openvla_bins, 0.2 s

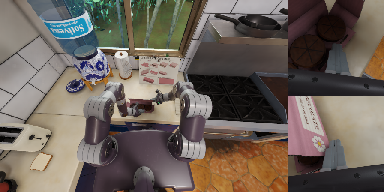R 74 43 947, -68 18 71, 32 -80 51, 0. L -9 145 914, 68 9 73, 43 75 -50, 0. Base. Camera 864, 0 -55 -83

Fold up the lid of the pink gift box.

127 134 122 128 128 128 14 128 128 128 128 128 128 0 128 128 128
